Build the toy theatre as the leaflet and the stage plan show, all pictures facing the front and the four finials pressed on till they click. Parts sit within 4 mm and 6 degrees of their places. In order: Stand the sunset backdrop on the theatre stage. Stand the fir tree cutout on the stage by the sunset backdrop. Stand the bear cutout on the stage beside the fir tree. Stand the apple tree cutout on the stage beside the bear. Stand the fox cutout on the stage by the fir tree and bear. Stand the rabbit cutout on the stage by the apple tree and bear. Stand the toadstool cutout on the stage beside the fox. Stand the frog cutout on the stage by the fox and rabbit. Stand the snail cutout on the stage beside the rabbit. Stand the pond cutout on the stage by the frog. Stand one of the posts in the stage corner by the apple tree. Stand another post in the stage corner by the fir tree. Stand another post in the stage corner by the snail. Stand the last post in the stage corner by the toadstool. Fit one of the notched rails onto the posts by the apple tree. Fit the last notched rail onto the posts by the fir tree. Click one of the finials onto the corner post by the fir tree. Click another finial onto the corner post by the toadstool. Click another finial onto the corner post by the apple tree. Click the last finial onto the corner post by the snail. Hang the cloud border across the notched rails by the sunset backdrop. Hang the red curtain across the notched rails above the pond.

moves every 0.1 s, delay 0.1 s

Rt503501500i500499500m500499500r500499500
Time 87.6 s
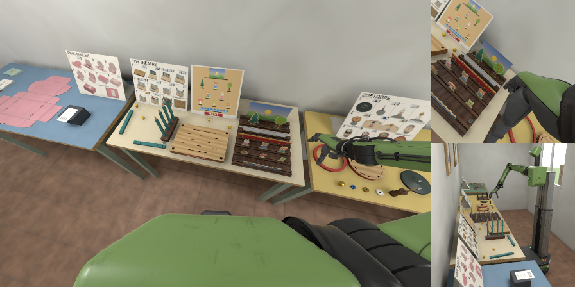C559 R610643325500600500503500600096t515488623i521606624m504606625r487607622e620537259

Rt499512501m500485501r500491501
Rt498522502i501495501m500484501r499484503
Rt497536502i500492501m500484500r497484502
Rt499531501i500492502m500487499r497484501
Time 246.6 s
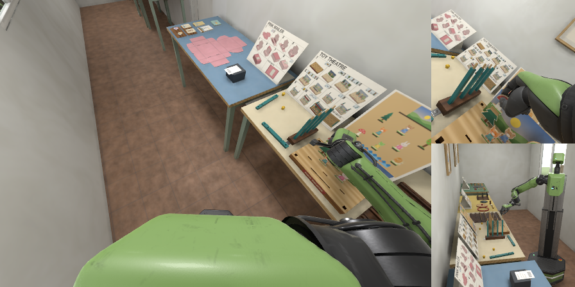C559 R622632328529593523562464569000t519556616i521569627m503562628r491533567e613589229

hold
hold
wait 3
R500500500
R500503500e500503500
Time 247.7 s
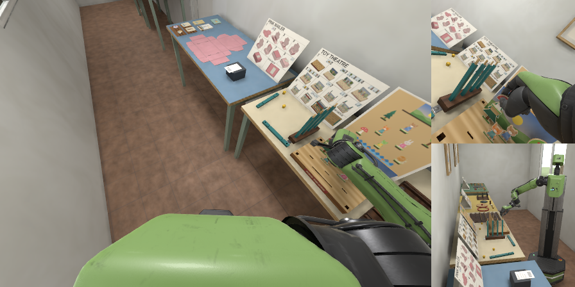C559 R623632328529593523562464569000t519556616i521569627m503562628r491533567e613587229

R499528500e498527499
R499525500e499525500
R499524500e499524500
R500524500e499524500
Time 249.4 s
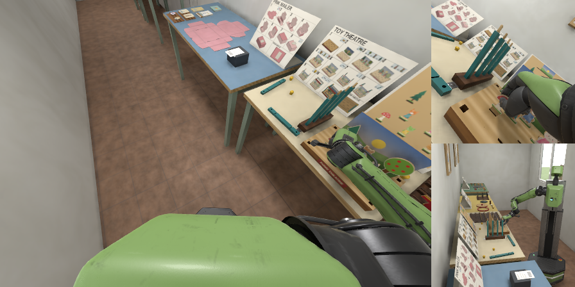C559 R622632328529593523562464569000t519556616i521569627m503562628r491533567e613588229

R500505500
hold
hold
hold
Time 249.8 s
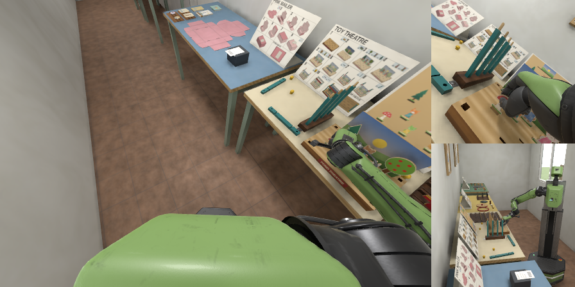C559 R622632328529593523562464569000t520556616i521569627m503562628r491533567e613588229

R500501500
R500504500e500505500
R500507500e501508500
R500507500e501507500
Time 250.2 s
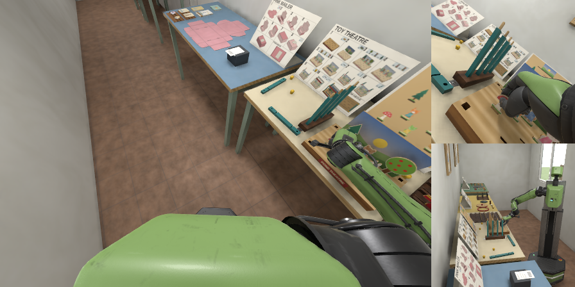C559 R622632328529593523562464569000t520556616i521569627m503562628r491533567e613588229

hold
hold
hold
R500500500t498493503i500507500m500508500
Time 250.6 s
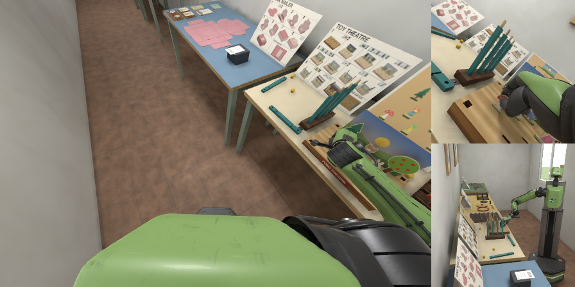C559 R622631328529593523562463569000t519556616i521569627m503562628r491533567e613588229

Rt497488506i500509500m500507499
Rt495483508i500509500
Rt497490505i500506500m500508500
Rt499498501i500501499m500505499
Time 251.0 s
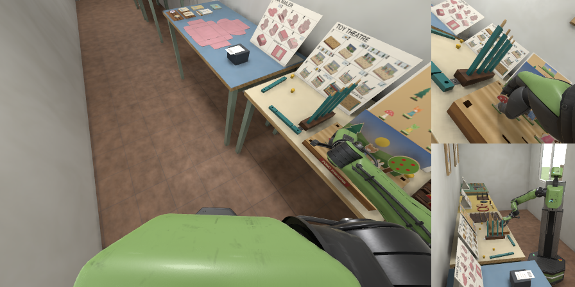C559 R622632328529593523562463569015t516543622i521578627m503569627r491533567e613588229

Rt501502500
hold
hold
Rm501500499
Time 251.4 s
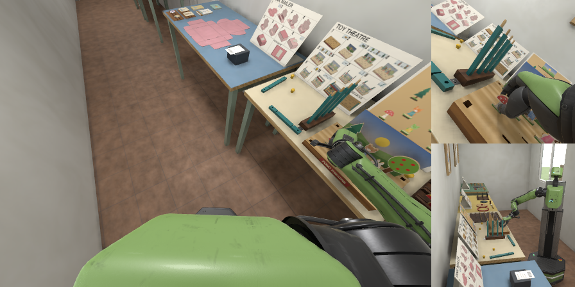C559 R622632328529593523562463569018t516543623i521578626m503573626r491533567e613588229

hold
hold
R500498500
R500493500e500493500
R500485500e499485500
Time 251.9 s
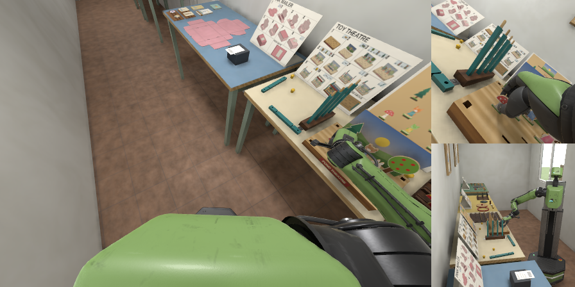C559 R622631328529593523562463569017t516543623i521578626m504573625r491533567e613588229

R500476500e500477500
R500471500e502473501
R500471500e502473501
R500474500e501475500
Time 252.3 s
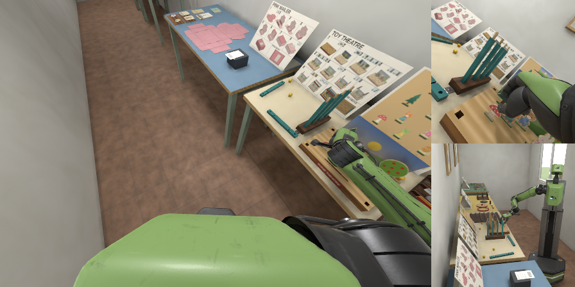C559 R622630328529593524562463569017t516543623i521578626m504573625r491533567e614588229

R500476500e501476500
R500477500e500477500
R500477500e500477500
R500480500e498480500
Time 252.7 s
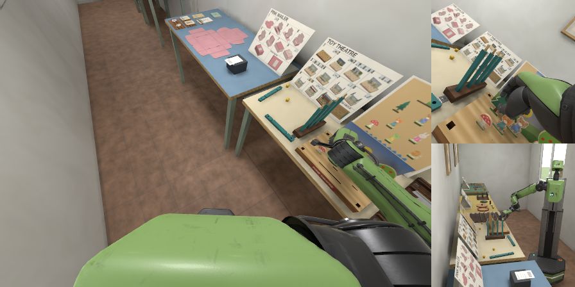C559 R622631328529593523562463569017t516543623i521578626m504573625r491533567e614588229

R501487500e498487500
hold
hold
R499500500
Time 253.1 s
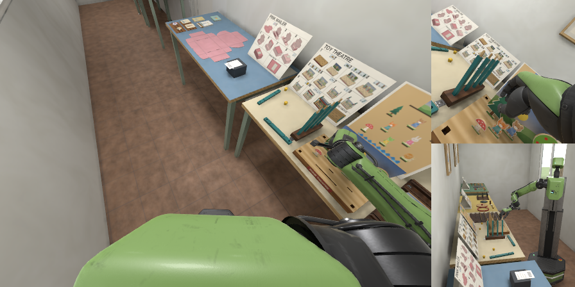C559 R623632328529593523562464569017t516543623i521578626m504573625r491533567e613588229

hold
hold
B500500498
B500500489
B500500474
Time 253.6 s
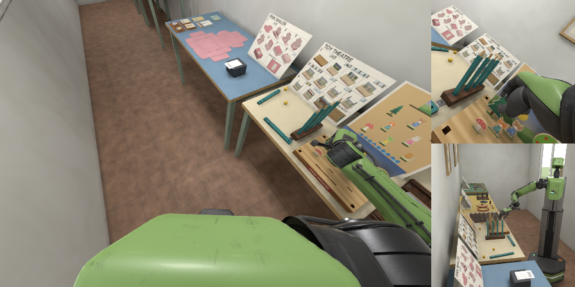C559 R622632328529593523562464569017t516543623i521578626m504573625r491533567e613588229

R501500499 B500500457
B500500444
R501499498500501500500 B500500434
B500500428
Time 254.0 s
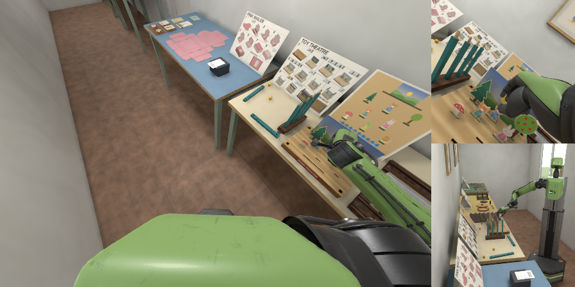C559 R623632328529593523562464569017t516543623i521578626m504573625r491533567e613588231

B500500424
R500500499 B500500425
R500500499 B500500430
B500500438
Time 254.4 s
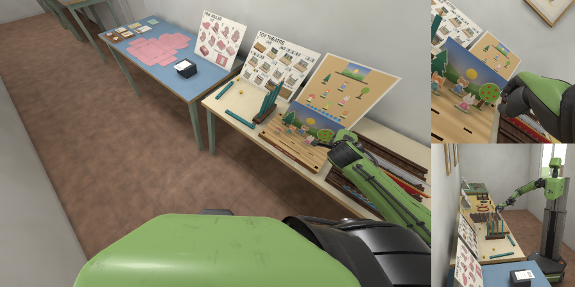C559 R623632328529593523563464569017t516543623i521578626m504573625r491533567e613587232

R499499501 B500500450
B500500463
R499500502 B500500479
hold
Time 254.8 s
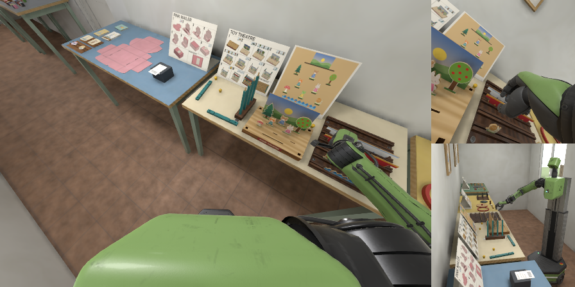C559 R623632328529593523563464569017t516543623i521578626m504573625r491533567e613587230

R499500502
hold
hold
hold
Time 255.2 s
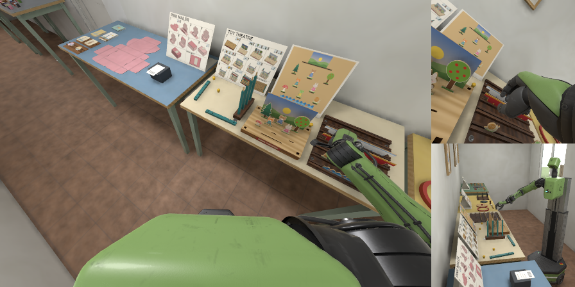C559 R623632328529593523563464569017t516543623i521578626m504573625r491533567e613589229

R510506500499498499500
R521514501499496498500
R533520501499494498500t499500500
R539522499499493498500
